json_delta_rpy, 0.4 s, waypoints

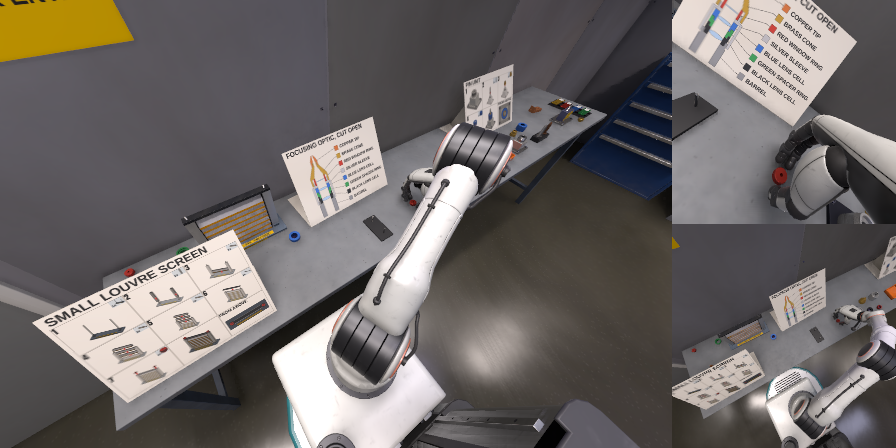R 410 -559 24, 0 0 -100, 100 1 0, 38, tips 21 37 177, 34 96 178, 9 96 178, -14 57 94, -31 55 85. Base. Head -34 52. Camera 3 112 778, 51 -34 -79, -56 -83 0

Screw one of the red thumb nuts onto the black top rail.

{"arm": {"position": {"x": 0.3, "y": 0.3, "z": -0.4}, "rotation": {"roll": -0.1, "pitch": 0.0, "yaw": 0.0}, "grip": 0.21, "thumb": {"thumb_x": 0.0, "thumb_y": 5.0, "thumb_z": 0.0}, "index": {"index_x": 0.0, "index_y": -5.0, "index_z": 0.0}, "middle": {"middle_x": 0.0, "middle_y": -5.0, "middle_z": 0.0}, "ring": {"ring_x": 0.0, "ring_y": 0.2, "ring_z": 0.0}, "little": {"little_x": 0.4, "little_y": -0.2, "little_z": 0.3}}, "base": {"forward": 0.0, "left": 0.1, "turn_left": 0.0}}
